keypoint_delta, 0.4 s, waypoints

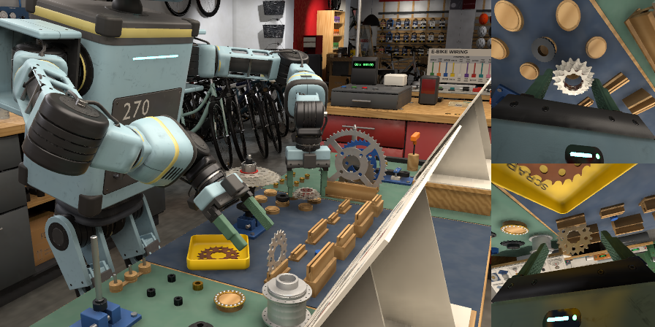R 15 371 865, 64 68 -36, 49 -1 87, 100. L 160 403 1211, 0 100 0, 100 0 1, 75. Camera 451, 0 26 97, 100 0 0

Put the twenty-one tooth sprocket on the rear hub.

R502503497508490496506492497 L500500501491500498510500499
